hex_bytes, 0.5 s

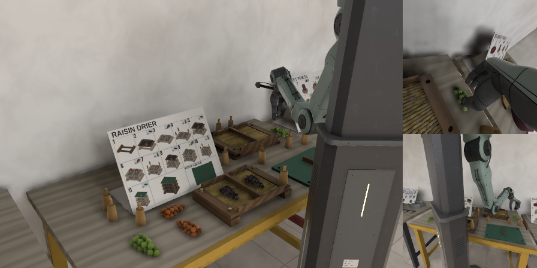R 380 667 1742, 0 100 0, 36 0 93, 38, tips 20 27 148, 31 84 150, 9 85 150, -13 48 79. Base. Camera 782, 0 41 91, 100 -1 0

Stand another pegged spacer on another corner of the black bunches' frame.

D2A72778E8037FC760AAF800800800800800800800800800800800800800800800
